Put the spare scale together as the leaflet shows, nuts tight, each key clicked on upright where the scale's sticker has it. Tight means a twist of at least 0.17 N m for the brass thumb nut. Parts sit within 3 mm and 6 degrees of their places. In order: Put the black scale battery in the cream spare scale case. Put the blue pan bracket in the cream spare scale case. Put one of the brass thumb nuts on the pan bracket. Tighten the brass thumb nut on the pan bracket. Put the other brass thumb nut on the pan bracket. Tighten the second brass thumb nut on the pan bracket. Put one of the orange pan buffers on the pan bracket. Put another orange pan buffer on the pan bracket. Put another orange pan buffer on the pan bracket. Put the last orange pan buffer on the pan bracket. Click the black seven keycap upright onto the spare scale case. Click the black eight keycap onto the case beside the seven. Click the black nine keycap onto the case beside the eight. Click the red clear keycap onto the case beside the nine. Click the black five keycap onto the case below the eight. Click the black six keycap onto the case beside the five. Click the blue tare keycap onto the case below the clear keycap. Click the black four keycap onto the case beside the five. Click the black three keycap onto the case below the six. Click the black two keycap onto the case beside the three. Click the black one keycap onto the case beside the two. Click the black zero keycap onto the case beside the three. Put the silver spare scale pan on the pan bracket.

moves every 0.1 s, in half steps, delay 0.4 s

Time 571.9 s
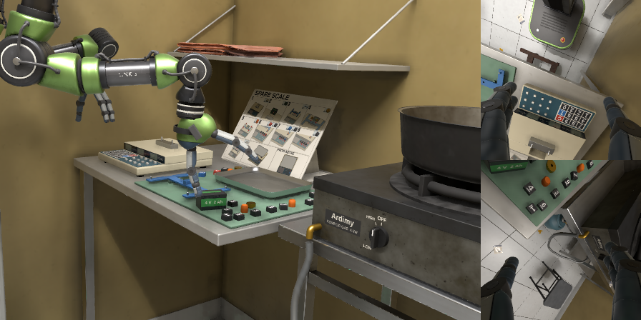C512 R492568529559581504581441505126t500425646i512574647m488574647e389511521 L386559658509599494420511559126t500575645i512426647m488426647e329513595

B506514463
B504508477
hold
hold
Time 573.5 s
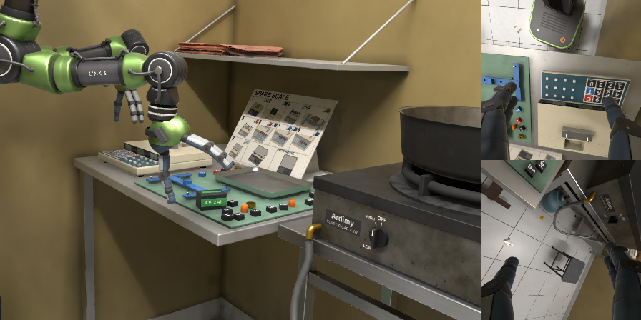C512 R480568513558581489580441485126t500425646i512574647m488574647e377511531 L409559664507599492437511577126t500575645i512426647m488426647e339513619

L620530348504590500500t500497500i500502500m500502500
L622530344504592500500t500486501i500510501m500510501
L624528346502592498500t500496500i500504500m500504500
L624526348502592498500
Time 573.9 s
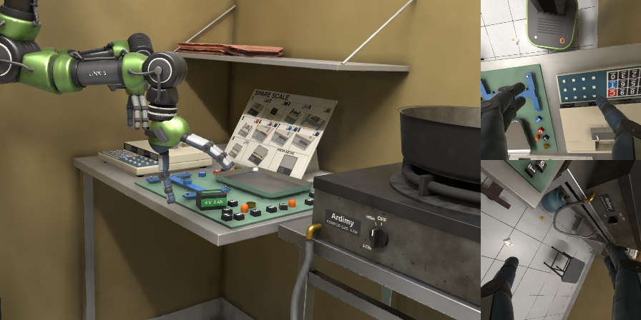C512 R479568513558581489580441485126t500425646i512574647m488574647e377511531 L420562651504600492460509591106t500562646i512439647m488439647e340513623

L626524348502594498500t500494500i500505500m500505500
L625524352502594496500t500481499i500514500m500514500
L625524356502594496500t500496500i500503500m500503500
L621528358501592494500t500508499i500495499m500495499
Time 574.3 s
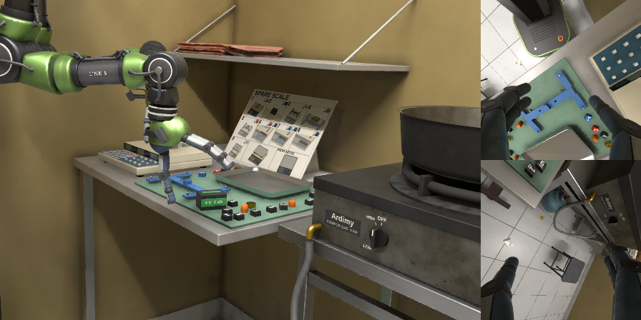C512 R480568513558581489580441485126t500425646i512574647m488574647e377511531 L439567628499600495507505600088t500552646i512447647m488447647e352515628

L617530355501592494500
L612534359501588494500
L605536366501580494500
L584536392501564494500
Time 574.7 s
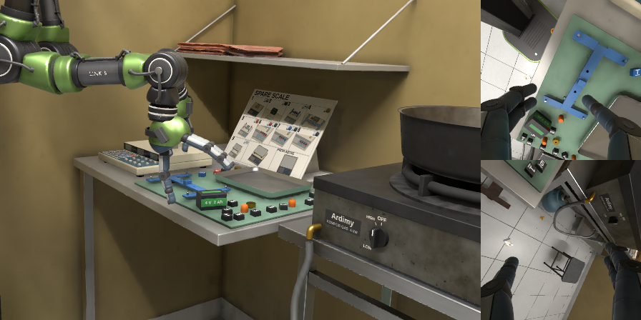C512 R480568513558581489580441485126t500425646i512574647m488574647e377511531 L458571606497600498553503584072t500543646i512454647m488454647e368514623

L561536419499548494500
L536530452499532496500
L522526472499520496500
L512518487498510498500
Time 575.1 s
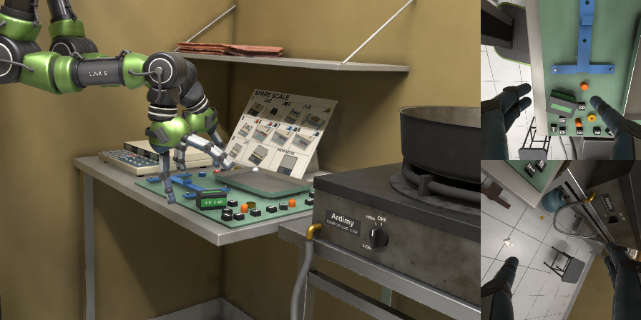C512 R480568513558581489580441485126t500425646i512574647m488574647e377511531 L476577585498600500585502552090t500554645i512447646m488447646e383510614

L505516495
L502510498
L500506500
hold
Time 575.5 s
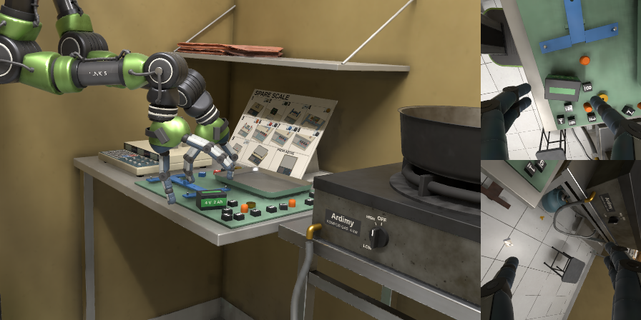C512 R480568513558581489580441485126t500425646i512574647m488574647e377511531 L483582577500600500593500536090t500554645i512447646m488447646e391506609

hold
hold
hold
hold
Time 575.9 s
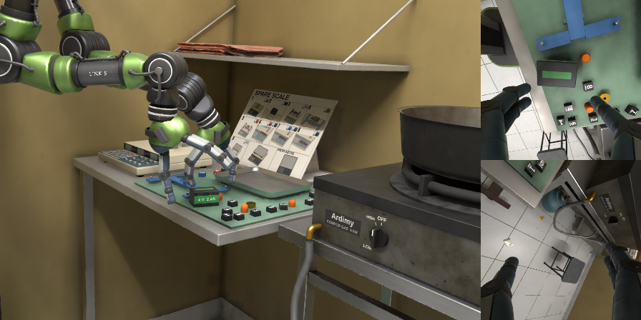C512 R480568513558581489580441485126t500425646i512574647m488574647e377511531 L483583576500600500594500535090t500554645i512447646m488447646e393506608

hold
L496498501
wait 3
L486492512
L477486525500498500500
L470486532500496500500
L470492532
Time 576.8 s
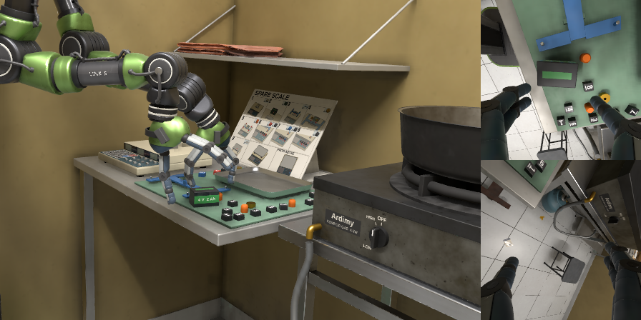C512 R480568513558581489580441485126t500425646i512574647m488574647e377511531 L483583576500600500594500535090t500554645i512447646m488447646e392506609

L477500523
L486506514500498500500
L493510507
L498510504
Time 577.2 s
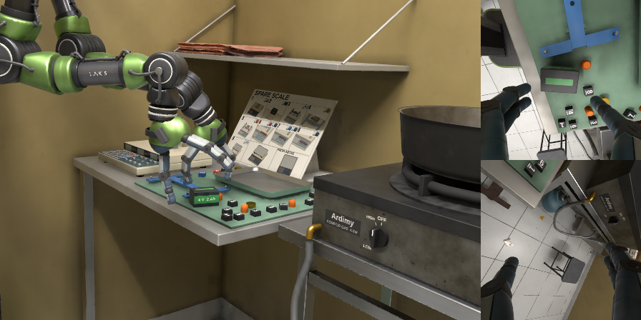C512 R480568513558581489580441485126t500425646i512574647m488574647e377511531 L480582579500600500593500536090t500554645i512447646m488447646e389508611

hold
L498504502
hold
hold
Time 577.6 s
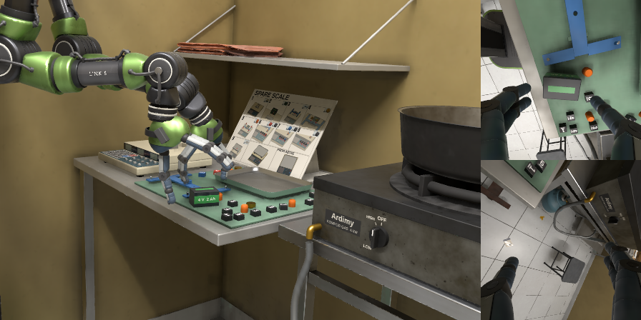C512 R480568513558581489580441485126t500425646i512574647m488574647e377511531 L478583582500600500593500537090t500554645i512447646m488447646e386509613

hold
L498514502
L498530502
L498536502
L498534502
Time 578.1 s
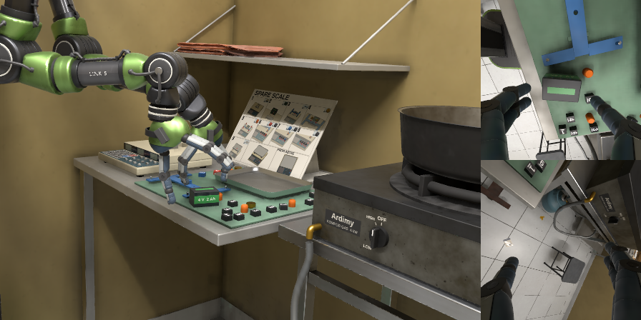C512 R480568513558581489580441485126t500425646i512574647m488574647e377511531 L478584582500600500593500537090t500554645i512447646m488447646e386509612

L500524500
L498516500
L498510500
L496508500
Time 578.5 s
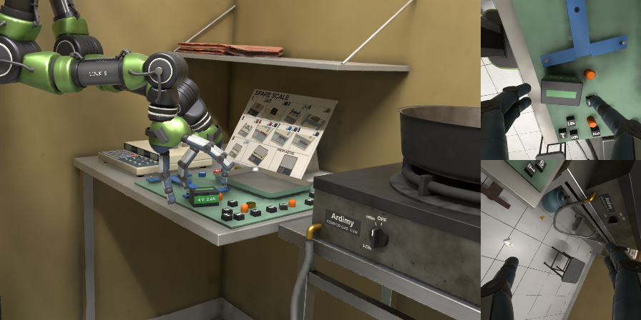C512 R480568513558581489580441485126t500425646i512574647m488574647e377511531 L478588582500600500593500537090t500554645i512447646m488447646e388508612

hold
hold
hold
Lt500495500i500505500m500505500
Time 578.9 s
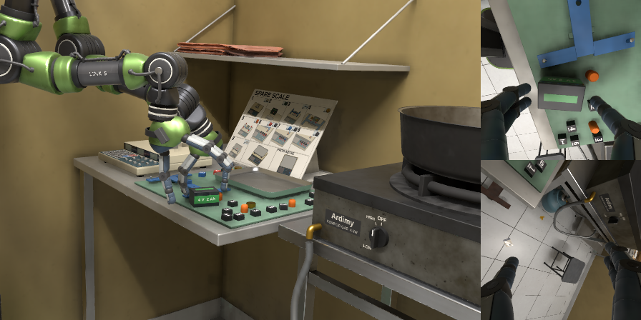C512 R480568513558581489580441485126t500425646i512574647m488574647e377511531 L479591582500600500593500537090t500554645i512447646m488447646e389508612

L498498502t500488500i500513500m500513500
Lt500488500
Lt500488500i500512500m500512500
Lt500497500i500503500m500503500
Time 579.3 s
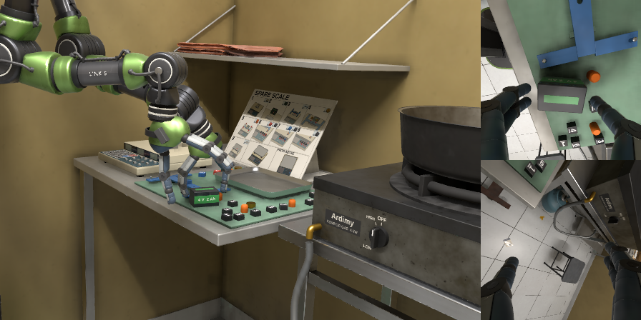C512 R480568513558581489580441485126t500425646i512574647m488574647e377511531 L478591582500600500593500537090t500554645i512447646m488447646e389508611

Lt500491499i500506500m500506500
Lt500484498i500512499m500511499
Lt500482497i500514498m500513498
Lt500481497i500516498m500515498
Lt500481497m500516498
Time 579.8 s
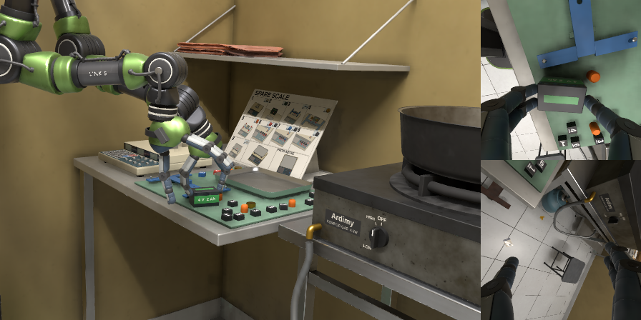C512 R480568513558581489580441485126t500425646i512574647m488574647e377511531 L478591582500600500593500537065t500541645i512460646m488460646e389508611

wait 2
L498476504500498500500
L499456510500492500500
L499442524500474500500
L499440542500454500500
L499450560500432502500
L497460574498416504500
L498472582498408504500
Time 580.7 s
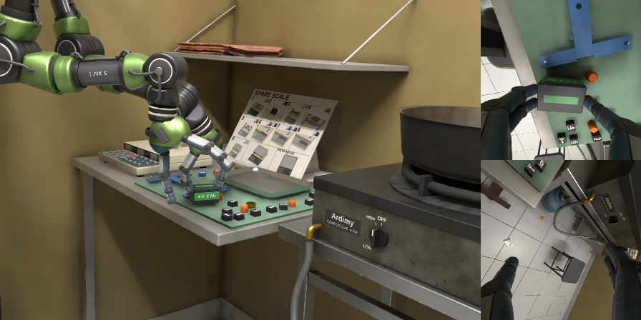C512 R480568513558581489580441485126t500425646i512574647m488574647e377511531 L478588582500600500592500539065t500541645i512460646m488460646e388508612

L499482589498402504500
L499488589498402504500
L497492590498400504500
L495496590498400504500
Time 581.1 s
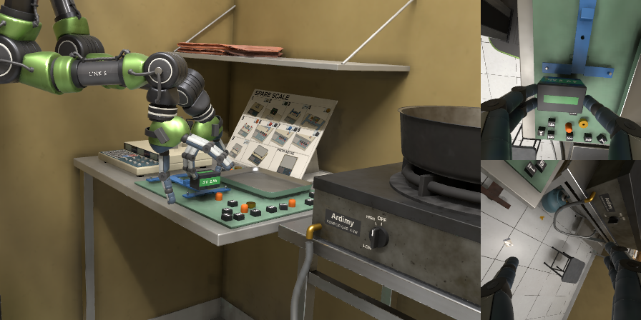C512 R480568513558581489580441485126t500425646i512574647m488574647e377511531 L478581593499600498569502573065t500541645i512460646m488460646e389508614

L495498590496400503500
L493500590496402503500
L493498588494402501500
L495500590494402501500
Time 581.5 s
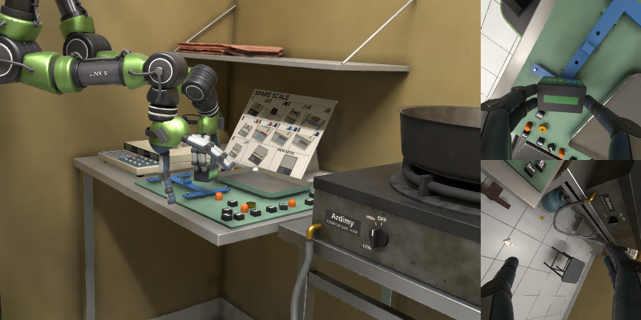C512 R480568513558581489580441485126t500425646i512574647m488574647e377511531 L478580605499600496529504596065t500541645i512460646m488460646e392507615

L495504590494402499500
L495504592494402499500
L492504594494402499500
L491502592492402497500
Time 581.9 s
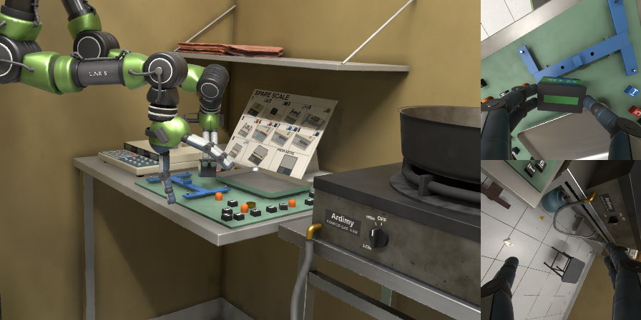C512 R480568513558581489580441485126t500425646i512574647m488574647e377511531 L478580620502600492470508595065t500541645i512460646m488460646e399505621

L491500590493402495500
L491500588495402495500
L491498586495402495500
L489498585497402496500
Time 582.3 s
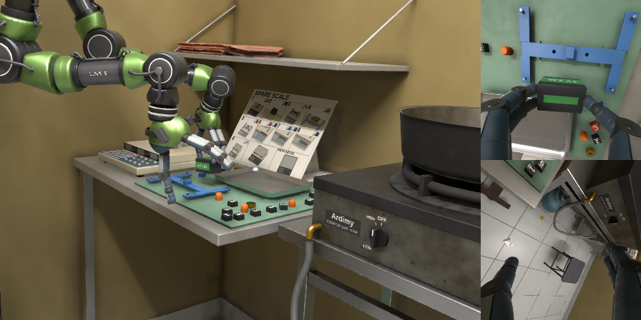C512 R480568513558581489580441485126t500425646i512574647m488574647e377511531 L477581632506599491431511572065t500541645i512460646m488460646e402504625

L486496583497402496500
L482496582497402496500
L476494582497402496500
L472488581497402496500
